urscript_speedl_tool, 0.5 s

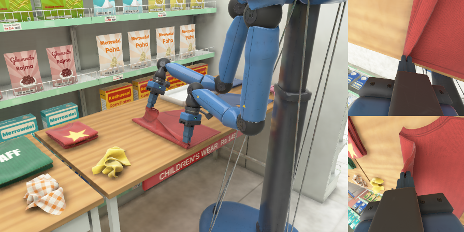R -131 548 1409, -33 89 -32, 64 46 61, 4. L 50 613 1148, -18 96 -23, 69 29 66, 4. Base. Camera 1454, -1 40 92, 100 1 0

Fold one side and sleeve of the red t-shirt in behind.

speedl(in_tool([-0.001, -0.120, 0.021, -0.40, 0.00, -0.01]), a=5) # right
rq_move(239) # right
speedl(in_tool([0.002, -0.026, 0.006, -0.21, 0.05, 0.01]), a=5) # left
rq_move(255) # left
set_base([0.000, 0.000, 0.000])
